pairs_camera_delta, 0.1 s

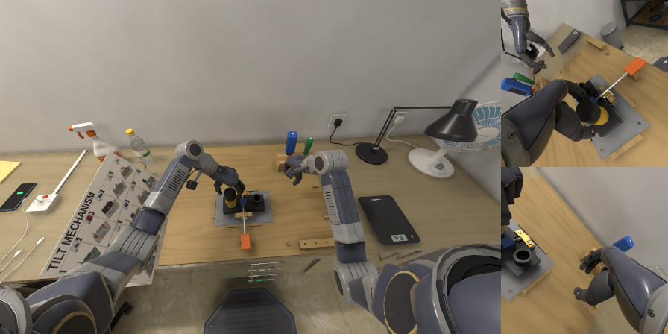R 162 41 713, 0 64 77, -35 -72 60, 37, tips 15 21 124, 24 73 125, 6 73 125, -10 41 66, -21 39 60. L -84 103 718, 0 64 77, -100 -7 5, 57, tips 15 -11 124, 24 -83 126, 6 -84 126, -10 -41 61, -22 -40 55. Base. Head -4 50. Camera 758, 0 -64 -77

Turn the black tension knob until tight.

R: position x=+0 y=+0 z=+0 grip=+1 thumb thumb_x=-1 thumb_y=+1 thumb_z=+0 index index_x=+0 index_y=+0 index_z=+0 middle middle_x=-1 middle_y=+0 middle_z=+0 ring ring_x=+0 ring_y=+0 ring_z=+0 little little_x=+0 little_y=+0 little_z=+0 | L: position x=+1 y=+1 z=-1 rotation rx=+0.0 ry=-17.7 rz=-21.1 grip=-1 thumb thumb_x=+0 thumb_y=+0 thumb_z=+0 index index_x=+0 index_y=+1 index_z=+0 middle middle_x=+0 middle_y=+1 middle_z=+0 ring ring_x=+0 ring_y=+0 ring_z=+3 little little_x=+0 little_y=+0 little_z=+3 | base forward=+0 left=+0 turn_left=+0.0
